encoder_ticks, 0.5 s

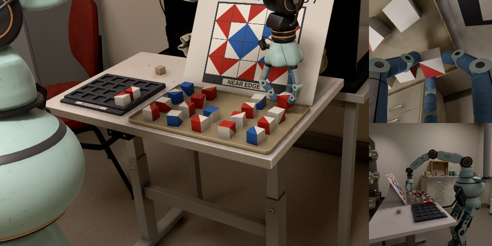R joints 27 65 57 4 51 29, 561 -308 773, 0 0 -100, 51 -86 0, 35, tips 0 -25 147, 22 13 147, -22 13 147. Torso joints 281. Base. Camera -538 -780 1312, 72 52 -45, 55 -83 -9
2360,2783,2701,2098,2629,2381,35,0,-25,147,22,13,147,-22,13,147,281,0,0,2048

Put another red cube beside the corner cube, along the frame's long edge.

2323,2673,2857,2090,2583,2323,20,0,-19,145,16,9,144,-17,10,144,281,0,0,2048
